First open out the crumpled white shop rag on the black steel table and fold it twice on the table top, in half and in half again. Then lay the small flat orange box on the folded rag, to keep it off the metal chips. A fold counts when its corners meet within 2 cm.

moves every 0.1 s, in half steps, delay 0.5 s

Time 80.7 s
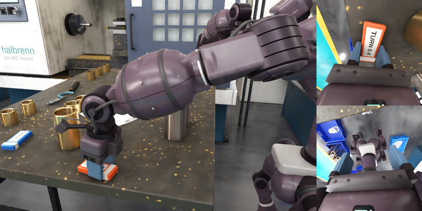C522 R581545501500600500523500597094e564539576 L462592367489599505537500593039e548515351

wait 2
L500482500
L502464500
L506448499
L510440500
L516428499500502500500e525472482
L522414499e530466479
L529406504500504500500e534470477
L532412516500510498500e530478479
L533436548500522498500e522480487
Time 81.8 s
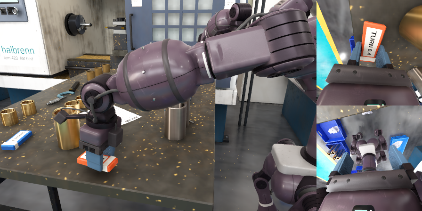C522 R581545501500600500523500597094e564539576 L463582367489599505537500593039e550512349

L536460584500532498500e508484498
L537482609498538498500e495488507
L536494615498540498500e487490515
L535500617500542498500e482492520
L535500617502542498500e473490528
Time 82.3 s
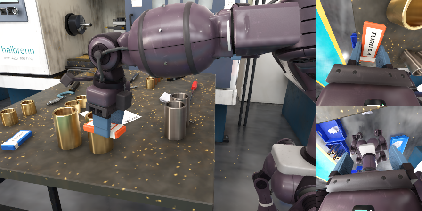C522 R581545501500600500523500597094e564539576 L472560373489599506548500588039e558504344

L537500617500542498500e472488532
L535500617500542500500e469488537
L535498617502542500500e466490542
L537500617502542500500e465490546
L537500617502540500500e462490553
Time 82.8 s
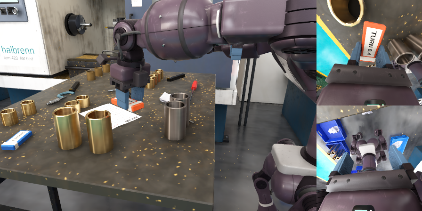C522 R581545501500600500523500597094e564539576 L482559403493599508576500564039e555502348

L537500617502540500500e461490559
L537502617502542500500e460494564
L536506615502540502500e461496567
L535518607502534502500e463498569
L529524600502530500500
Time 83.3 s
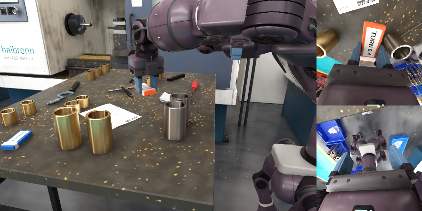C522 R581545501500600500523500597094e564539576 L491559434497599510595500531039e546499360

L528530592500526500500
L527538588500524500500
L528544584502522500500e472516571
L526546583502522500500e476516570
L526544583500520502500e477520576
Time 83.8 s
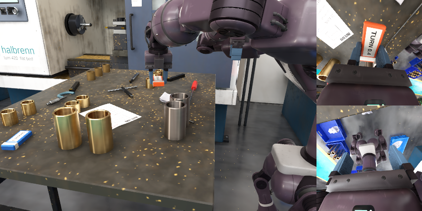C522 R581545501500600500523500597094e564539576 L500562463500599512600500499039e536498378

L525544581500520502500e481526574
L522538567502516500500e486522560
L516526548502512500500
L507514525
L502504510500502500500
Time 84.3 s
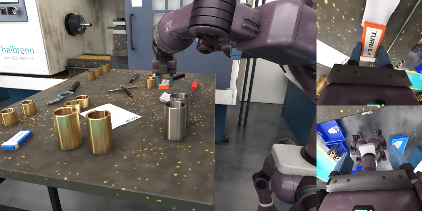C522 R581545501500600500523500597094e564539576 L507574485502599511598500479039e528503397

hold
hold
hold
hold
hold
